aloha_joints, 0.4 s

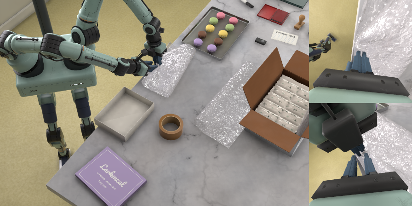R joints -52 71 18 76 41 27 83, 121 462 932, -41 71 -57, 87 50 0, 25. L joints 33 -9 -32 130 -12 29 -103, 104 493 929, 10 11 -99, 70 70 15, 4. Torso joints 338. Camera 1448 194 2392, -60 13 -79, 20 98 0
[0.573, -0.158, -0.566, 2.277, -0.212, 0.512, -1.804, 0.05, -0.903, 1.245, 0.313, 1.333, 0.712, 0.479, 1.443, 0.26, 0.338]

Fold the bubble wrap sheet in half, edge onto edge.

[0.574, -0.074, -0.549, 2.151, -0.186, 0.727, -1.724, 0.03, -0.907, 1.249, 0.306, 1.328, 0.710, 0.482, 1.450, 0.26, 0.338]
